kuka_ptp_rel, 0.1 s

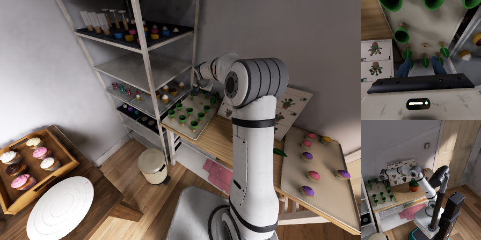R joints -28 32 86 -23 40 53, 687 267 171, 48 -4 -88, 17 98 5, 56. Torso joints 391. Base. Camera -2 177 641, 64 23 -74, 34 -94 0

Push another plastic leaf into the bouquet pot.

PTP_REL {A1 -1.24, A2 4.19, A3 -6.08, A4 -0.74, A5 2.68, A6 2.40}
